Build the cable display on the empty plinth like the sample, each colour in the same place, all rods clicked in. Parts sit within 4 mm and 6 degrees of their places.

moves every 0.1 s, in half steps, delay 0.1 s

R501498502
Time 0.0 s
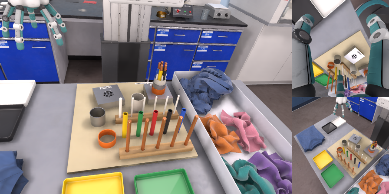C539 R415569395500600500598500522158t500410647i585472647m553573647r447573647l415472647e458431448

Ri502499499l498499499
Ri510497495l490497495
Ri519494489l481494489
Ri518494489l482494489
Ri516495489l484495489
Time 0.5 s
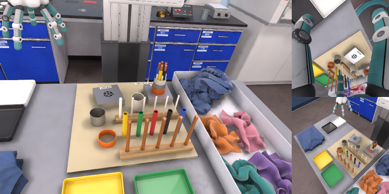C539 R415569395500600500598500522158t500410647i598468640m553573647r447573647l402468640e458431448

Ri511496491l489496491
Ri507498494l493498494
hold
hold
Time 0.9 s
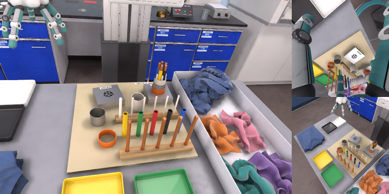C539 R415569395500600500598500521158t500410647i612464630m553573647r447573647l388464630e458431448

R504500500500502500500t500504500m498497500r502497500
R513502498500504500500t500507500m496494500r504494500
R526506494500506500500t500510500m494492500r506492500
R539510490500512500500t500510500m494492500r506492500
R548512490500518500500t500508500m494492500r506492500
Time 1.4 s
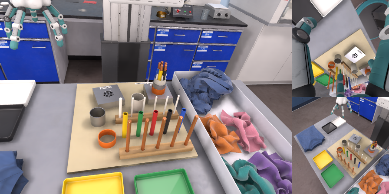C539 R418570394500600500598500519149t500418647i612464629m549566647r451566647l388464629e458431447

R553512490500520500500t500506500m494492500r506492500
R555512489498524501500t500505500m494491500r506491500
R555512489500526500500t500506500m494491500r506491500
R553510485499528498500t500507500m494491500r506491500
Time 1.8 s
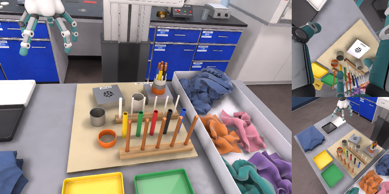C539 R429573391500600500600500503125t500427647i612464629m541556647r459556647l388464629e462431445

R555512484499530498500t500508500m493491500r507491500
R557512485500532500500t500508500m493491500r507491500
R556512483500534500500t500508500m493491500r507491500
R555510484499534498500t500508500m493491500r507491500
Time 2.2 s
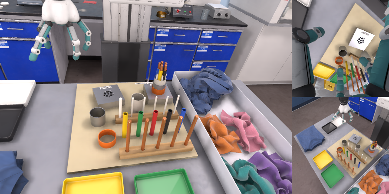C539 R441576388500600500598500480101t500437647i612464629m533545647r467545647l388464629e467431442

R552510483499534498500t500508500m493491500r507491500
R552510483500536500500t500508500m493491500r507491500
R555512484498536501500t500509500m493490500r507490500
R555512484497536499500t500510500m493490500r507490500
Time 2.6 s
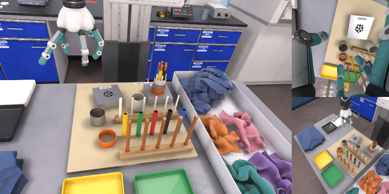C539 R453579384500600501589501455076t500447647i612464629m525535647r475535647l388464629e471432438

R557512485499536498500t500511499m493490499r507490499
R558512487499536498500t500511499m493491499r507491499
R556512488500536500500t500511500m493491500r507491500
R556512488500534500500t500511500m497496500r503496500
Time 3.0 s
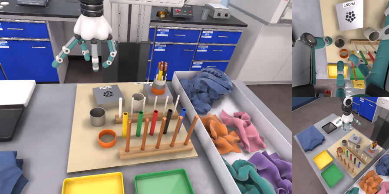C539 R466582380500600500574500432049t500460646i612464629m517523647r483523647l388464629e476434435

R556512488499534498500t500511500m497496500r503496500
R555512489499532498500t500511500m498496500r502496500
R553512490499530498500t500509500m499499500r501499500
R553514490499530498500t500506497i498500502m495493497r505493497l502500502
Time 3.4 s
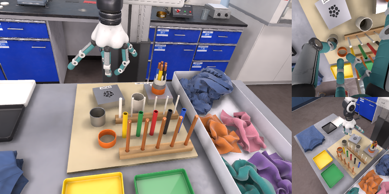C539 R478585377499600500554500416030t500474647i612464629m512517647r487517647l388464629e482436431

R554514487500528500500t500501500i501500500m499499500r501499500l499500500
R552520488500526500500t500502501
R548528490499524498500t500507497i499501501m497496497r503496497l501501501
R539530492499520498500t500500501i500500499m501501500r499501500l500500499
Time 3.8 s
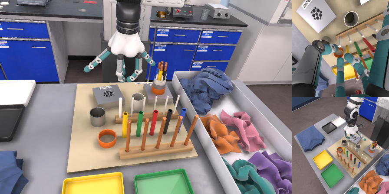C539 R490589374499600500535501406022t500479646i613464629m510515646r489515646l387464629e488439427

R529532495500516500500t500501500i501499499m500499500r500499500l499499499
R518532496500510500500t500498502i504498496m502503502r498503502l496498496
R509530496499506498500i504499496l496499496
R502526499i502500498l498500498
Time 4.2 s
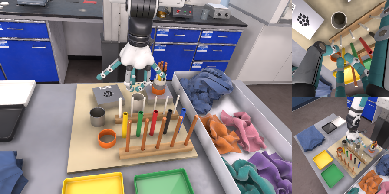C539 R497596372499600501523501403019t500482646i611464631m510514646r490514646l389464631e492444421

R500522500i501500499l499500499
R498516501i502499498l498499498
R497512504
R497506504i502499498l498499498
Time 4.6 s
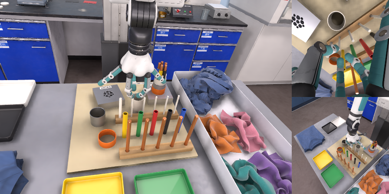C539 R498601372500600500522500402022t500481647i611464631m511515647r489515647l389464631e493448418

hold
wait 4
R497496504
hold
hold
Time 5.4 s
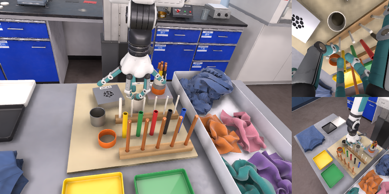C539 R498602372500600500522500402022t500481647i613463629m511515647r489515647l387463629e493448417

hold
R497504499
R496510497
R496514495
R494516496
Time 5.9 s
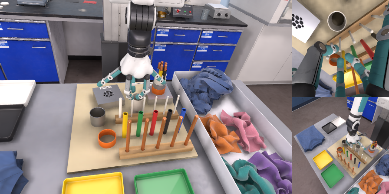C539 R497603372500600500522500402022t500481647i613463629m511515647r489515647l387463629e492449416

R496516495
R496514497
R498512501
R498508501
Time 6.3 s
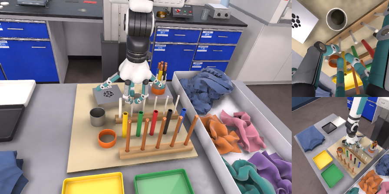C539 R497607371500600500522500402022t500481647i613463629m511515647r489515647l387463629e492452414

hold
hold
hold
Rt500503500m498497500r502497500
Rt500505500m497496500r503496500
